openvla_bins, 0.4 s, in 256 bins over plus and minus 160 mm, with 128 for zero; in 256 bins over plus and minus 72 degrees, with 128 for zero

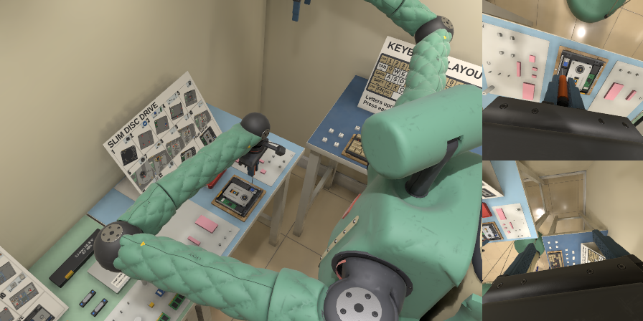R 212 -531 1395, 0 63 78, 44 -70 57, 110. L 39 32 1334, -1 62 78, -52 67 -54, 16. Camera 1978, 0 -63 -78

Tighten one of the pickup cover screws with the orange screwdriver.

128 128 128 128 128 128 255 128 148 121 128 130 130 21
